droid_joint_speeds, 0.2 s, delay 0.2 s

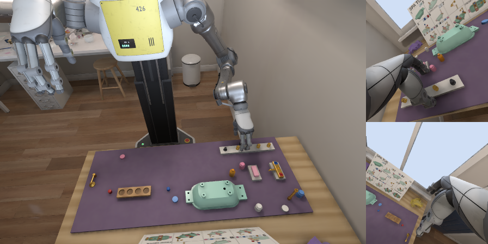R joints 96 55 -52 107 -103 100 -111, 555 -90 568, 0 0 -100, 100 0 0, 104, tips 9 -10 133, 25 112 135, 7 113 135, -11 113 131. L joints -22 34 -7 126 8 -60 33, 419 419 82, 7 1 -100, -98 -17 -8, 78, tips 11 -4 134, 26 -98 136, 6 -99 135, -11 -43 71. Torso joints 841. Base. Camera 947 163 780, -69 1 -72, 6 100 -5

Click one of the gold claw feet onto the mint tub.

[0.00, 0.00, 0.00, 0.00, 0.00, 0.00, 0.00, 0.00, 0.000, 0.000, 0.000, 0.000, 0.000, 0.000, 0.000, 0.000, 0.000, 0.000, 0.000, 0.000, 0.00, -0.02, -0.02, -0.06, -0.02, 0.06, -0.01, 0.55, 0.005, -0.029, 0.000, 0.000, 0.034, 0.000, 0.000, 0.036, 0.000, 0.000, 0.000, 0.000, 0.000, 0.000, 0.000, 0.00]
